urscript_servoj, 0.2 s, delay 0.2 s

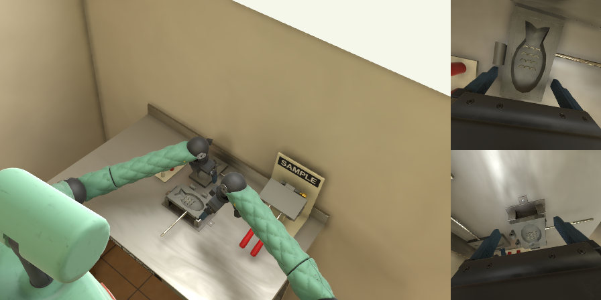R joints 62 30 -76 106 -108 75 162, 707 50 109, 1 35 -94, -100 2 0, 110. L joints 38 28 -39 91 -144 92 33, 874 217 27, 26 0 -97, -2 -100 0, 110. Torso joints 799. Camera -50 -414 1348, 60 35 -72, 59 -80 10
servoj([1.0847, 0.5313, -1.3313, 1.8481, -1.8800, 1.3161, 2.8283]) # right
rq_move(0) # right
servoj([0.6701, 0.4949, -0.6814, 1.5810, -2.5122, 1.6046, 0.5734]) # left
rq_move(0) # left
set_torso([0.799])

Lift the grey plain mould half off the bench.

servoj([0.6661, 0.4920, -0.6866, 1.5632, -2.5173, 1.5843, 0.5681]) # left
